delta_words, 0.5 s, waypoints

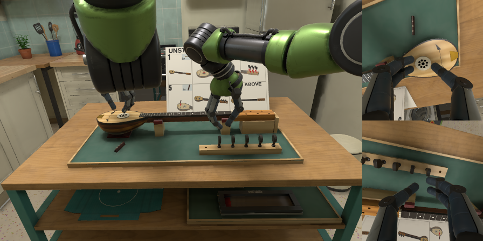R 111 306 603, -4 100 0, -97 -4 -24, 14, tips 0 -16 146, 12 15 146, -12 16 147. L -219 284 710, 0 100 0, -92 0 39, 34, tips 0 26 145, 12 -25 146, -12 -25 147. Base. Camera 1289, -2 44 90, 100 5 0

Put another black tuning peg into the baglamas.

R left 12 down 18 near 19 cw 15 open 1t500500500i500500500m500500500 L right 0 close 1t500500500i500500500m500500500 B500500500
